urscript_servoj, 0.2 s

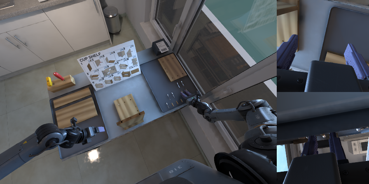R joints 12 53 -98 57 50 -5 -91, 347 -492 22, 82 2 -57, -3 100 0, 26. L joints 73 58 -113 121 -49 -20 -37, 313 214 212, 0 -21 -98, 1 98 -21, 94. Torso joints 653. Base. Camera 209 -21 958, 30 -13 -94, -40 -92 0
servoj([0.2088, 0.9167, -1.7084, 0.9984, 0.8671, -0.0927, -1.5916]) # right
rq_move(184) # right
servoj([1.2717, 1.0037, -1.9804, 2.1087, -0.8615, -0.3465, -0.6433]) # left
rq_move(0) # left
set_torso([0.653])
set_base([0.000, 0.000, 0.0000])

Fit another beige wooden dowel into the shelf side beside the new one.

rq_move(201) # right
set_base([0.000, 0.000, 0.0002])
